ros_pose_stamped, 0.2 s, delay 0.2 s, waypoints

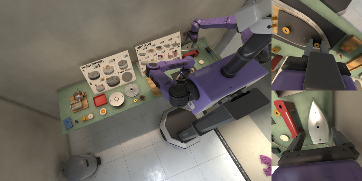R 591 -297 100, 0 0 -100, 100 -7 0, 94. L 335 -65 35, 0 0 -100, -26 97 0, 28. Base. Camera -103 511 1108, 42 -11 -90, -42 -90 -9
right_pose: {position: {x: 0.5910, y: -0.2965, z: 0.1004}, orientation: {x: 0.732, y: 0.681, z: 0.000, w: 0.000}}
right_gripper: {position: 0.0940}
left_pose: {position: {x: 0.3354, y: -0.0654, z: 0.0346}, orientation: {x: -0.132, y: 0.991, z: 0.000, w: 0.001}}
left_gripper: {position: 0.0277}
base: {forward: 0.0000, left: 0.0000, turn_left: 0.000}

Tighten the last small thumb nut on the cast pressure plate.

right_pose: {position: {x: 0.5911, y: -0.2967, z: 0.1000}, orientation: {x: 0.732, y: 0.681, z: 0.000, w: 0.001}}
left_pose: {position: {x: 0.3354, y: -0.0655, z: 0.0349}, orientation: {x: -0.620, y: 0.785, z: 0.000, w: 0.001}}
base: {forward: 0.0000, left: 0.0000, turn_left: -0.001}
